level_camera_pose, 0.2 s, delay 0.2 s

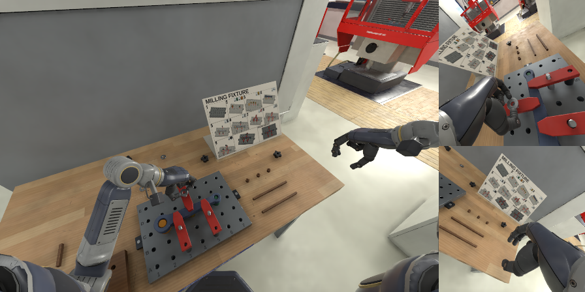R 396 388 321, -1 100 0, -44 0 90, 41, tips 15 19 124, 24 74 125, 7 75 126, -10 40 66, -21 39 60. L -126 527 278, 7 100 -7, -74 0 -67, 12, tips 17 -27 107, 17 -65 108, 6 -45 64, -10 -41 58, -22 -42 52. Base. Head 0 46. Camera 1481, 0 72 70, 100 0 0
R599597330499600500456500590041t500500500i500500500m500500500r500500500l500500500 L468632319507600493426500433012t500500500i500500500m500500500r500500500l500500500 B500500500 E500500

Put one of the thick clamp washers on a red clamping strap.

R599597330500600500456500590041 L469633320507599492426500433000t500497498i500505498l501501501
